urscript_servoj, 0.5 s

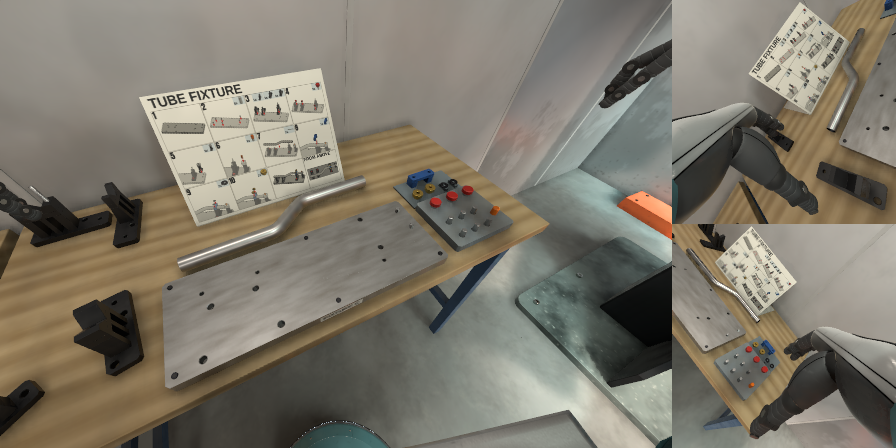R joints 69 81 -15 88 100 -101 -21, 413 -501 1183, 1 0 -100, 87 50 1, 96, tips 15 -12 123, 21 106 124, 4 106 125. L joints 80 94 -47 132 89 -75 30, 395 359 1099, 0 0 -100, -99 17 0, 96, tips 15 12 123, 21 -106 124, 4 -106 125. Torso joints 284. Base. Camera 154 -13 1337, 66 -11 -75, -17 -99 0
servoj([1.2112, 1.4222, -0.2689, 1.5285, 1.7419, -1.7684, -0.3689]) # right
rq_move(0) # right
set_thumb([0.015, -0.012, 0.123]) # right
set_index([0.021, 0.106, 0.124]) # right
set_middle([0.004, 0.106, 0.125]) # right
servoj([1.3990, 1.6375, -0.8195, 2.2953, 1.5565, -1.3176, 0.5314]) # left
rq_move(0) # left
set_thumb([0.015, 0.012, 0.123]) # left
set_index([0.021, -0.106, 0.124]) # left
set_middle([0.004, -0.106, 0.125]) # left
set_torso([0.284])
set_base([0.000, 0.000, 0.0000])

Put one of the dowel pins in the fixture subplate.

servoj([1.2125, 1.4211, -0.2701, 1.5246, 1.7400, -1.7713, -0.3720]) # right
servoj([1.3999, 1.6356, -0.8181, 2.2987, 1.5539, -1.3193, 0.5360]) # left
set_base([0.001, 0.101, -0.2047])
